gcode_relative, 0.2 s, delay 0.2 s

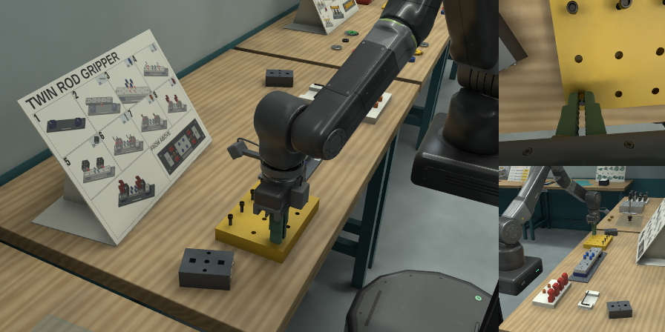R 320 542 45, 0 0 -100, 0 -100 0, 7. Base. Camera 53 1173 616, 39 -75 -53, -88 -47 1

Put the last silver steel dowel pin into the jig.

G91 G1 X0.5 Y-5.1 Z17.1 A0.0 B0.0 C0.0 S0.0
